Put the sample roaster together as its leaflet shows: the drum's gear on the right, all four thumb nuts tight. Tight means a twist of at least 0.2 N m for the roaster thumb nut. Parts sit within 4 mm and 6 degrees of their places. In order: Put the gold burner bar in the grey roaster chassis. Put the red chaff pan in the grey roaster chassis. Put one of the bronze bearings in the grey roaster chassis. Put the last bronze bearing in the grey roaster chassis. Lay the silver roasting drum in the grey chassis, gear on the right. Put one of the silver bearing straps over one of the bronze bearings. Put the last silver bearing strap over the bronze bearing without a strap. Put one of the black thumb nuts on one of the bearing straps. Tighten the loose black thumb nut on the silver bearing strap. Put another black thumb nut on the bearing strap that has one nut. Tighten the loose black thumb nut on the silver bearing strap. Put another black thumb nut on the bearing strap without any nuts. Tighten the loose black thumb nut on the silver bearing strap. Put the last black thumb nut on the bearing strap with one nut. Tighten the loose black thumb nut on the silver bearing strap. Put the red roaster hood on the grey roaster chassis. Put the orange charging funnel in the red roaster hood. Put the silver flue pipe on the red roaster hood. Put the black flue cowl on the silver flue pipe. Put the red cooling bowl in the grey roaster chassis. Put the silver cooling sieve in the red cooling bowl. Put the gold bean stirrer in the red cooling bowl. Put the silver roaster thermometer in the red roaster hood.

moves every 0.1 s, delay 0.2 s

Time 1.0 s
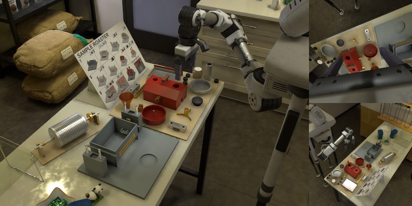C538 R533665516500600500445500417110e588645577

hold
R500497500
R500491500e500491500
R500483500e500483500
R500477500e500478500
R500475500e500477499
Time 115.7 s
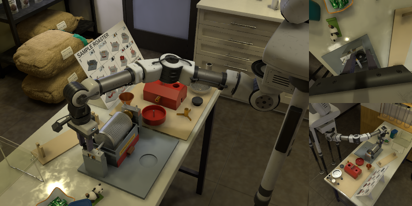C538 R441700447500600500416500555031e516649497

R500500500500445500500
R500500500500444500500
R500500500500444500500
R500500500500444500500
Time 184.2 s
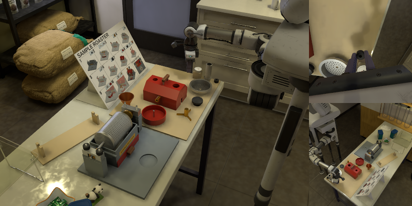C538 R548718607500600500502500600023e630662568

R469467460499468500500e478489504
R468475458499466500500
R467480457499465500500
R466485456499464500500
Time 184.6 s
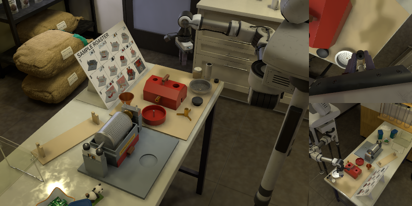C538 R537700592500600500463500593023e624654569

R467489456500465500500
R467491455500465500500e469489500
R466491455500465500500e467482497
R467490455500465500500e466488497
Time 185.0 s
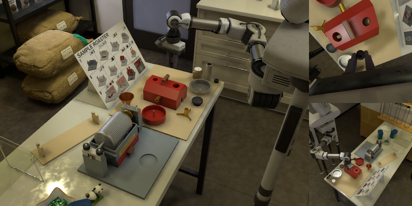C538 R522693573500600500420500560023e611651571

R468490456499465501500e464496497
R467491457499465500500
R466491457500465500500
R465490456500465500500
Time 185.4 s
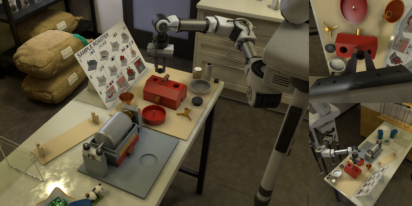C538 R508689554500600500401500511023e595646569

R465490456500465501500
R466492456500465501500
R466495456500465500500
R466498456500465500500
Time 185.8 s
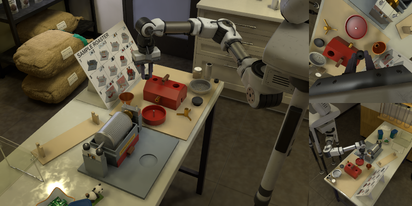C538 R492684535500600500409500458023e575645565

R467503457500466501500e461496476
R473510463500471501500e470493478
R480516471500478501500e478500484
R489518483500488501500
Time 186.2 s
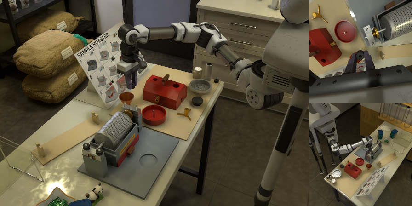C538 R477684516500600500443500418023e556644555

R496517494500496500500
R499513500500499500500
R500510501
hold
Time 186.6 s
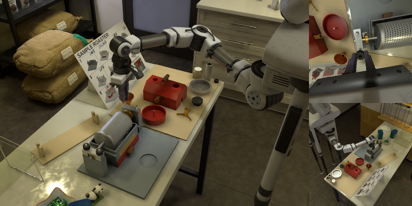C538 R471691507500600500462500408023e549645551

hold
hold
R500501501
hold
R499503501
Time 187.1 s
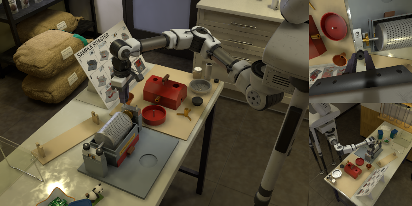C538 R471693507500600500462500408023e549647552

R499504501500498500500
R500504500500489500500
R500502500500479500500
R500502500500473500500
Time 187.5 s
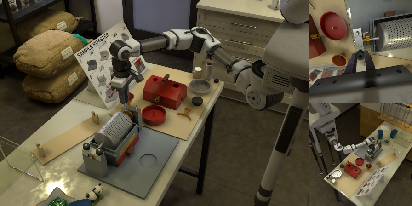C538 R471695508500600500463500407023e549647552

R500502500500471500500
R500503500500470499500
R500503500500472499500
R500502500500483500500
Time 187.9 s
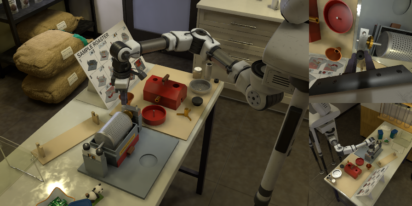C538 R471696508500600500500500400023e549649552

hold
hold
R500502500500500500500
R500505500
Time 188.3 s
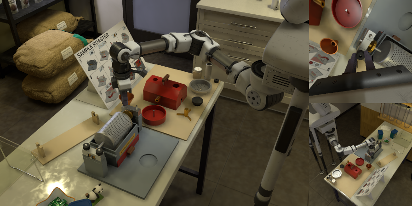C538 R471697508500600500526500403023e549651552

R500506500499500501500
R500506500499504501500
R501503500500524500500
R501502501500546499500
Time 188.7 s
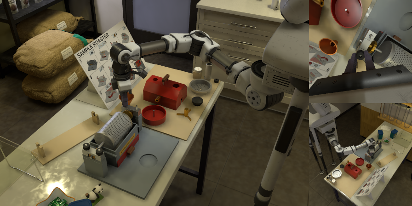C538 R471698508500600500526500404023e549652553

R501502500500556499500
R501502500500558499500
R501502500499558499500
R501502499499559499500
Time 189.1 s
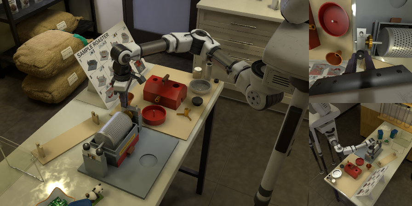C538 R471699508499600500470500405022e549650553

R501502499499559499500
R501502499499558499500
R500502499499558499500
R500502499499558500500
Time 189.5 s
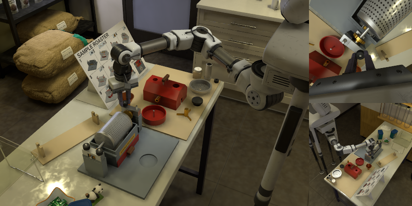C538 R471699508499600500408499462022e550646552

R500502499499559500500
R500502499499559499500
R499502499499558500500
R499501499499558500500
